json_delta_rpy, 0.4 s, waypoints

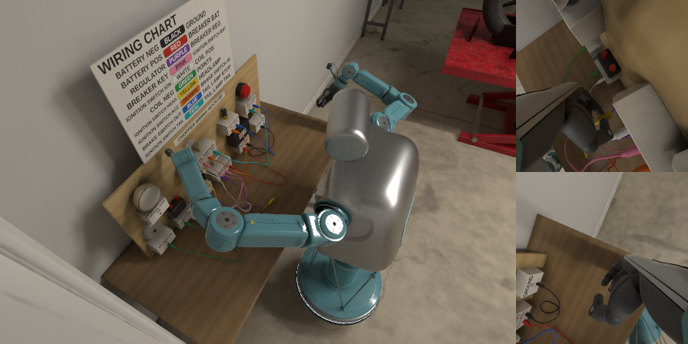R 393 -457 967, 44 80 -41, 9 -49 -87, 10, tips 17 29 107, 18 65 108, 7 43 74. L 600 209 1028, 19 -72 -67, 11 -66 74, 1, tips 18 -35 106, 19 -56 107, 7 -45 62. Base. Camera 15 678 1927, 35 -52 -78, -87 -49 -6

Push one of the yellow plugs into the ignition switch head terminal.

{"right": {"position": {"x": -0.2, "y": 0.0, "z": 0.0}, "thumb": {"thumb_x": 0.6, "thumb_y": -0.5, "thumb_z": -0.4}, "index": {"index_x": -0.3, "index_y": 0.4, "index_z": -0.1}, "middle": {"middle_x": 0.0, "middle_y": 0.1, "middle_z": -0.7}}, "left": {"position": {"x": 10.2, "y": 0.0, "z": 0.7}, "rotation": {"roll": 0.1, "pitch": 1.1, "yaw": 1.0}, "grip": 0.00, "thumb": {"thumb_x": 1.2, "thumb_y": -8.8, "thumb_z": -4.1}, "index": {"index_x": 2.0, "index_y": 9.8, "index_z": -5.8}, "middle": {"middle_x": 0.0, "middle_y": 0.0, "middle_z": -0.1}}}
